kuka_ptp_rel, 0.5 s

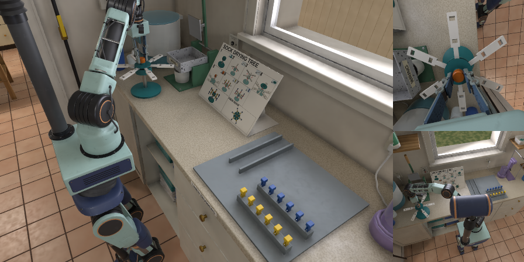R joints -41 47 28 61 -20 76 -31, 387 509 198, 0 0 -100, -99 -12 0, 31. Torso joints 432. Base. Camera -54 -780 793, 40 67 -63, 86 -51 0

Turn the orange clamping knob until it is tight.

PTP_REL {A1 -0.61, A2 -0.20, A3 -1.20, A4 -0.11, A5 0.91, A6 -0.02, A7 5.70}
GRIP(27.3)
